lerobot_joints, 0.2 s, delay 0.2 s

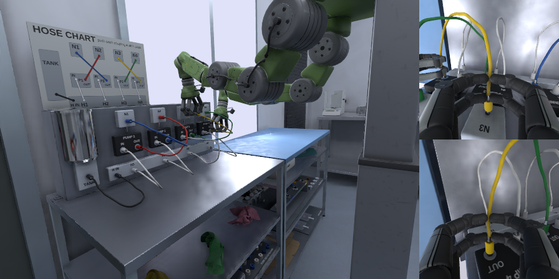R joints 9 29 47 28 150 138 36, 623 -192 984, -3 37 -93, 2 93 37, 1, tips 19 -9 131, 18 8 131, -18 10 130, -18 -10 131. L joints -16 39 54 22 68 -145 -10, 623 -5 1096, 1 -17 -99, -3 98 -17, 1, tips 19 9 131, 18 -8 131, -18 -10 130, -18 8 130. Torso joints 746. Base. Camera -104 750 1163, 63 -75 -18, -77 -64 -5
{"right_j1.pos": 8.9, "right_j2.pos": 28.9, "right_j3.pos": 47.0, "right_j4.pos": 27.9, "right_j5.pos": 149.6, "right_j6.pos": 138.4, "right_j7.pos": 35.5, "right_grip.pos": 1, "right_thumb_x.pos": 18.7, "right_thumb_y.pos": -9.0, "right_thumb_z.pos": 130.7, "right_index_x.pos": 18.4, "right_index_y.pos": 7.9, "right_index_z.pos": 130.9, "right_middle_x.pos": -18.4, "right_middle_y.pos": 9.6, "right_middle_z.pos": 130.5, "right_ring_x.pos": -18.4, "right_ring_y.pos": -9.5, "right_ring_z.pos": 130.5, "left_j1.pos": -16.3, "left_j2.pos": 39.1, "left_j3.pos": 54.2, "left_j4.pos": 21.7, "left_j5.pos": 67.9, "left_j6.pos": -145.1, "left_j7.pos": -10.3, "left_grip.pos": 1, "left_thumb_x.pos": 18.6, "left_thumb_y.pos": 8.6, "left_thumb_z.pos": 130.8, "left_index_x.pos": 18.4, "left_index_y.pos": -8.5, "left_index_z.pos": 131.0, "left_middle_x.pos": -18.4, "left_middle_y.pos": -10.1, "left_middle_z.pos": 129.9, "left_ring_x.pos": -18.4, "left_ring_y.pos": 8.4, "left_ring_z.pos": 130.0, "t1.pos": 746.4, "forward.pos": 0.0, "left.pos": 0.0, "turn_left.pos": 0.0}

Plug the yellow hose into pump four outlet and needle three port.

{"right_j1.pos": 8.9, "right_j2.pos": 29.2, "right_j3.pos": 46.8, "right_j4.pos": 27.8, "right_j5.pos": 149.7, "right_j6.pos": 138.2, "right_j7.pos": 35.6, "right_grip.pos": 0, "right_thumb_x.pos": 18.7, "right_thumb_y.pos": -3.1, "right_thumb_z.pos": 127.3, "right_index_x.pos": 18.4, "right_index_y.pos": -2.2, "right_index_z.pos": 125.4, "right_middle_x.pos": -18.4, "right_middle_y.pos": 0.8, "right_middle_z.pos": 125.8, "right_ring_x.pos": -18.4, "right_ring_y.pos": 0.0, "right_ring_z.pos": 125.8, "left_j1.pos": -16.5, "left_j2.pos": 36.5, "left_j3.pos": 57.6, "left_j4.pos": 21.3, "left_j5.pos": 68.8, "left_j6.pos": -146.2, "left_j7.pos": -9.2, "left_grip.pos": 0, "left_thumb_x.pos": 18.6, "left_thumb_y.pos": 2.6, "left_thumb_z.pos": 126.9, "left_index_x.pos": 18.4, "left_index_y.pos": 0.8, "left_index_z.pos": 125.5, "left_middle_x.pos": -18.4, "left_middle_y.pos": -1.6, "left_middle_z.pos": 126.2, "left_ring_x.pos": -18.4, "left_ring_y.pos": 1.2, "left_ring_z.pos": 125.8, "t1.pos": 746.4, "forward.pos": 0.3, "left.pos": 0.0, "turn_left.pos": 0.0}
